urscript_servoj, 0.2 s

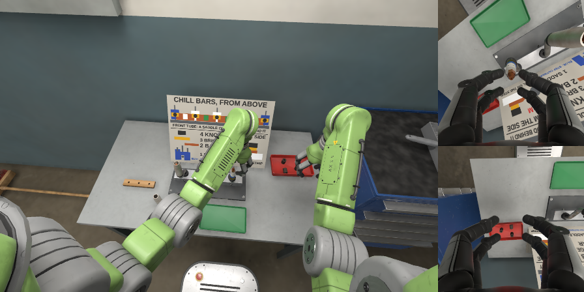R joints 12 -23 82 54 119 149 16, 464 -281 1041, 0 0 -100, -1 100 0, 39, tips 18 -27 146, 18 28 146, -18 28 147, -18 -27 146. L joints -29 4 47 58 127 139 34, 492 -27 980, 0 0 -100, 53 85 0, 23, tips 18 20 147, 18 -20 146, -18 -20 146, -18 20 146. Torso joints 830. Base. Head 5 55. Camera 105 5 1666, 57 5 -82, 9 -100 0
servoj([0.2149, -0.4082, 1.4391, 0.9458, 2.0722, 2.6072, 0.2802]) # right
rq_move(176) # right
set_thumb([0.018, -0.027, 0.146]) # right
set_index([0.018, 0.028, 0.146]) # right
set_middle([-0.018, 0.028, 0.147]) # right
set_ring([-0.018, -0.027, 0.146]) # right
servoj([-0.4995, 0.0761, 0.8132, 1.0043, 2.2117, 2.4278, 0.5854]) # left
rq_move(208) # left
set_thumb([0.018, 0.020, 0.147]) # left
set_index([0.018, -0.020, 0.146]) # left
set_middle([-0.018, -0.020, 0.146]) # left
set_ring([-0.018, 0.020, 0.146]) # left
set_torso([0.830])
set_base([0.000, 0.000, 0.0000])
set_head([0.0858, 0.9589])

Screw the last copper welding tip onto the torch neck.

set_thumb([0.018, -0.026, 0.146]) # right
set_ring([-0.018, -0.028, 0.146]) # right
servoj([-0.4940, 0.0868, 0.7862, 1.0296, 2.1997, 2.4458, 0.7325]) # left
rq_move(207) # left
set_index([0.018, -0.019, 0.146]) # left
set_base([0.000, 0.000, 0.0001])
set_head([0.0869, 0.9589])
